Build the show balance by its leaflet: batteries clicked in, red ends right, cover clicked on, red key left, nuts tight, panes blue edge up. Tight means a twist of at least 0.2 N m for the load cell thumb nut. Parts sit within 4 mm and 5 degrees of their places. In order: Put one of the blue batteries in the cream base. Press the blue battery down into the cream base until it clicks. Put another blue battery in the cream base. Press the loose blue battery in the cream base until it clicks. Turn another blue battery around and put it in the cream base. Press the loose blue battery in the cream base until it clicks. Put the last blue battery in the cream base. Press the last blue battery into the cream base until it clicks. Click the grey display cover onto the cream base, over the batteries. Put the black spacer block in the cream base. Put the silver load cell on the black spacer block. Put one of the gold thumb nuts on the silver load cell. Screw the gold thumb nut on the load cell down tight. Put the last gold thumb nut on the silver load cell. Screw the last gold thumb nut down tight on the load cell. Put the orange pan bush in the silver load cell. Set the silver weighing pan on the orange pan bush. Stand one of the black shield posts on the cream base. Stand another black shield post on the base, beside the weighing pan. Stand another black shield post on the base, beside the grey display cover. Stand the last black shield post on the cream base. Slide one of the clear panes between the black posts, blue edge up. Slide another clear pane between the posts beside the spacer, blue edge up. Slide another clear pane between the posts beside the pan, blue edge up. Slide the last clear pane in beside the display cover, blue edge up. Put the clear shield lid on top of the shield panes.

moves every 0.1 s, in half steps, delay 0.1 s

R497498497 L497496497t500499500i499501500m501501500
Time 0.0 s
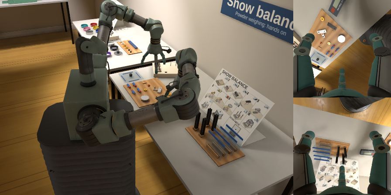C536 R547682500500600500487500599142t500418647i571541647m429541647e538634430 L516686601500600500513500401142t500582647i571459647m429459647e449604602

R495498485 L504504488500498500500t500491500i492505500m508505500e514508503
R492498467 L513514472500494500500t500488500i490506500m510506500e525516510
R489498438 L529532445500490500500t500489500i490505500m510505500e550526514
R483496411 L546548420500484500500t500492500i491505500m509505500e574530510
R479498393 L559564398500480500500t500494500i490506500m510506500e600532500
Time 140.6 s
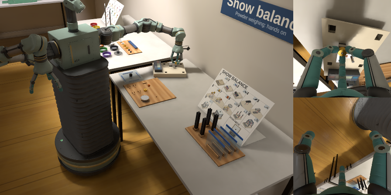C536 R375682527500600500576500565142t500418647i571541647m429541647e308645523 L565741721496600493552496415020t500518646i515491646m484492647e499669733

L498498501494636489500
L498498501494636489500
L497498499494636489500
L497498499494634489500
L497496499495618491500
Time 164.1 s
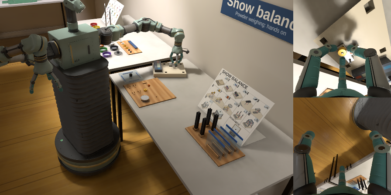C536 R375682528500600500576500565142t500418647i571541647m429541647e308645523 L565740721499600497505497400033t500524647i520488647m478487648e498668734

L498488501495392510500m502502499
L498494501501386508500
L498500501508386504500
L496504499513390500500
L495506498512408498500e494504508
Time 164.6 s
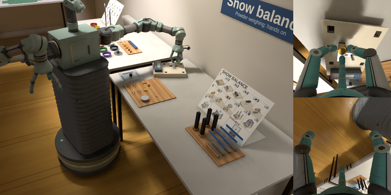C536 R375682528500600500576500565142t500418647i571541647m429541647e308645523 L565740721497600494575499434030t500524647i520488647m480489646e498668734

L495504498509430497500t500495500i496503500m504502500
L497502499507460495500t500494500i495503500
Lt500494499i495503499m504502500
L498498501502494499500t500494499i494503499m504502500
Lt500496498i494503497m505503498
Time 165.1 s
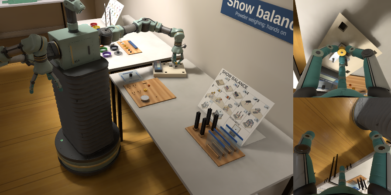C536 R375682528500600500576500565142t500418647i571541647m429541647e309645523 L565741721500600500595500468022t500518647i517490647m483490647e497668735

Lt500489495i485509492m514508492
Lt500482490i477513485m523513485
Lt500480489i475514483m525515483
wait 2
L498498501500504500500
L498498501500516500500
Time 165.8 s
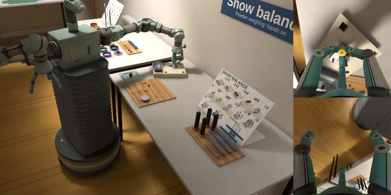C536 R375682528500600500576500565142t500418647i571541647m429541647e309645523 L565741721500600500595500468018t500516646i515492646m485491646e497668734

L498498501500534500500
L497498499500558500500
L497498499499574498500
L496498499500570500500i479516485m526512484
L496498499500556500500
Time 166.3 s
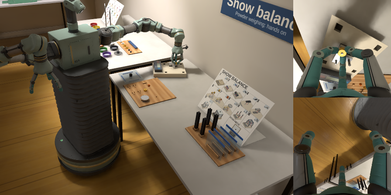C536 R375682528500600500576500565142t500418647i571541647m429541647e309645523 L565741721500600500579500438018t500516646i512488646m483494646e497668734

L496496501500534500500t500487494i487517491m521504490
L498496501t500485493i486519489m523503489
Lt500483491i485522487m525503487
Lt500481489i483524484m528504484
Li483525484m528503484
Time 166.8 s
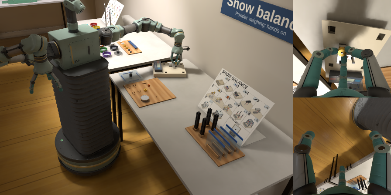C536 R375682528500600500576500565142t500418647i571541647m429541647e309645523 L565741721500600500565500424018t500516646i511487646m483496645e497668734

hold
L498496501500506500500t499481490i484526484m529502485
L498496501500516500500
L498496501500524500500t499481490i485528484m529501484
L498496501499526498500
L498496501499520498500
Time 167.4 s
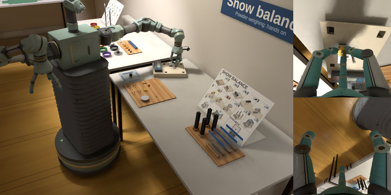C536 R375682528500600500576500565142t500418647i571541647m429541647e309645523 L565741721500600500557500418018t500516646i512488646m484496645e497668734

Lt499481490i485529484m529500485
L498496501500506500500
L498496501500504500500
Lt499480490i485529483m529500485
Lt499480489
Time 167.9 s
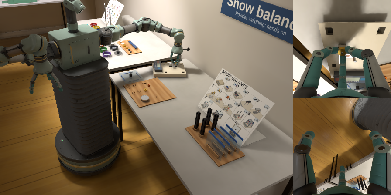C536 R375682527500600500576500565142t500418647i571541647m429541647e309645523 L565741721500600500553500415018t500517646i513489646m485493645e497668735

Lt499485492i485522487m521504489
Lt500495498i495507497m507502497
Lt500501500i500499500m499501500
L500498500t500502500i502499500m498500500
Lt500503500i503499500m498499500
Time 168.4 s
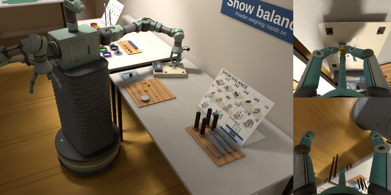C536 R375682528500600500576500565142t500418647i571541647m429541647e309645523 L565741721500600500553500415022t500519647i514487647m483492646e497668735

Li503499500m498499500
Li503499500
Lm499499500
Li501500500
hold
L498494501m499499500
L498476501
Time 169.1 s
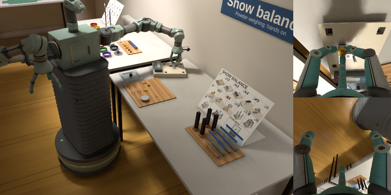C536 R375682528500600500576500565142t500418647i571541647m429541647e309645523 L565741721500600500552500415027t500521647i517486647m481491646e497668734

L496456499t500504500i503499500m497498500
L492448496500498500500t500505500i505499500m496497500
L487450488500494500500t500505500i505500500m497497501
L468466465500482500500m498497501
L444482437500470500500
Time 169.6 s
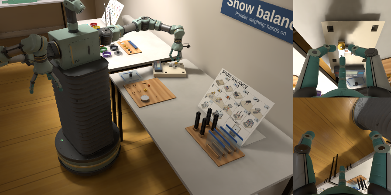C536 R375682528500600500576500565142t500418647i571541647m429541647e309645523 L563733719500600500555500417036t500527647i522486647m477488646e495666736

L420496412500456500500
L403504395500448500500e476498523
L395508385500442500500e483504517
L394508381498440501500e494510506
L395508378498438501500
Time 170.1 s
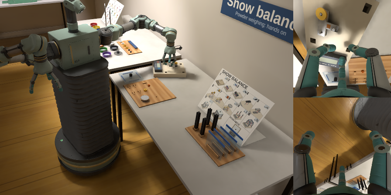C536 R375682528500600500576500565142t500418647i571541647m429541647e309645523 L544734697501600500582500443037t500527647i523486647m477487647e490665741

L397510378498436501500
L402510374498432501500
L405512372499428503500
L409512371499424503500
L410514368499420503500
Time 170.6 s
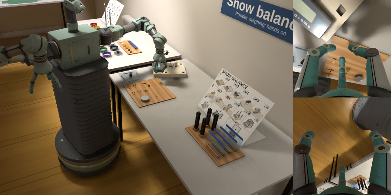C536 R375682527500600500576500565142t500418647i571541647m429541647e309645523 L524737670500600500599500489037t500527647i523486647m477487647e498668734

L416514366498416501500
L420514365498414501500
L428512369500414500500e573534376
L435512379500420500500e563530373
L451510405500436500500
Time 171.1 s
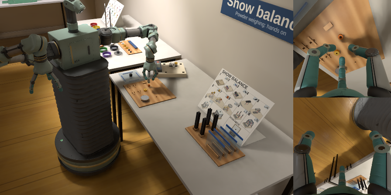C536 R375682527500600500576500565142t500418647i571541647m429541647e309645523 L507740641500600500588500548037t500527647i523486647m477487647e513675711

L466506434498454501500
L481502464498474501500
hold
L497498497500496500500
hold
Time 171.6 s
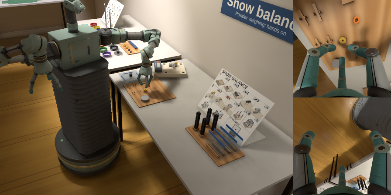C536 R375682527500600500576500565142t500418647i571541647m429541647e308645523 L503741632500600500575500566037t500527647i523486647m477487647e516678701

hold
hold
L499498503
hold
L499500504
L499500504
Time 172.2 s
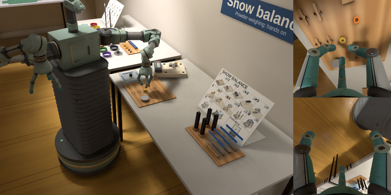C536 R375682527500600500576500565142t500418647i571541647m429541647e308645523 L503741632500600500575500566037t500527647i523486647m477487647e516678701

hold
hold
hold
L498516507e499494503
L498534513e496500508
L498548518e494510513
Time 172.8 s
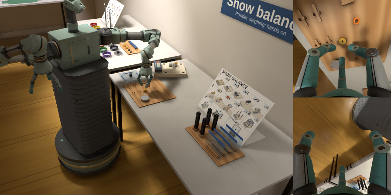C536 R375681527500600500576500565142t500418647i571541647m429541647e308644523 L503744633500600500575500566037t500527647i523486647m477487647e516677702

L498554518
L498546513
L498536507
L498520505
hold
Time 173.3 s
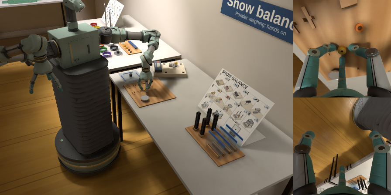C536 R375682527500600500576500565142t500418647i571541647m429541647e308644523 L503753636500600500575500566037t500527647i523486647m477487647e515681704

hold
L498498501t500495500i497503500m504502500
Lt500491500i493505500m507504500
Lt500496498i495503498m505503498
Lt500497500i498501500m502502500
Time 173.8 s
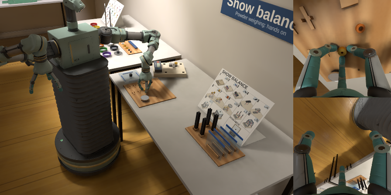C536 R375682527500600500576500565142t500418647i571541647m429541647e308644523 L503754636500600500575500566025t500520646i518490646m482490646e515681704

Lt500496500i496502500m504502500
Lt500497501i498502501m503502501
Lt500496500i496502500
Lt500498498i497502498m503502498
Lt500494497i493504496m507504496
Li492504496
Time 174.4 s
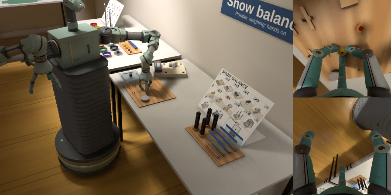C536 R375682527500600500576500565142t500418647i571541647m429541647e308644523 L503754636500600500575500566021t500519647i516490647m484491647e515681704

Li493504496m507504496
hold
hold
hold
hold
